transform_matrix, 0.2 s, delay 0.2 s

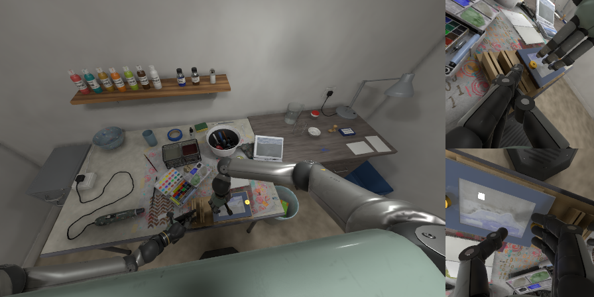R 399 -45 77, 0 1 -100, -38 92 0, 38, tips 0 -29 145, 23 27 146, 0 27 147, -23 27 146. L 360 100 75, 56 -69 -46, -54 -72 43, 0, tips 0 -22 142, 23 -3 154, 0 -34 158, -23 -9 156. Base. Head -9 52. Camera 128 -10 888, 61 -9 -78, -15 -99 0
right matrix: -0.924 -0.382 0.004 0.399 -0.382 0.924 0.006 -0.045 -0.005 0.004 -1.000 0.077; gripper: 0.038; thumb: 0.000 -0.029 0.145; index: 0.023 0.027 0.146; middle: 0.000 0.027 0.147; ring: -0.023 0.027 0.146
left matrix: 0.629 -0.541 0.558 0.360 -0.006 -0.722 -0.692 0.100 0.777 0.432 -0.457 0.075; gripper: 0.000; thumb: 0.000 -0.022 0.142; index: 0.023 -0.003 0.154; middle: 0.000 -0.034 0.158; ring: -0.023 -0.009 0.156
base: 0.000 0.000 0.000
head: -0.151 0.899

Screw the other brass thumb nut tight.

right matrix: -0.485 -0.875 -0.001 0.400 -0.875 0.485 0.006 -0.076 -0.004 0.004 -1.000 0.076; ring: -0.023 0.026 0.147
left matrix: 0.632 -0.540 0.556 0.359 -0.014 -0.725 -0.689 0.102 0.775 0.428 -0.466 0.071; thumb: 0.000 -0.037 0.132; index: 0.023 -0.009 0.156; middle: 0.000 -0.016 0.157; ring: -0.022 -0.026 0.158
head: -0.153 0.899
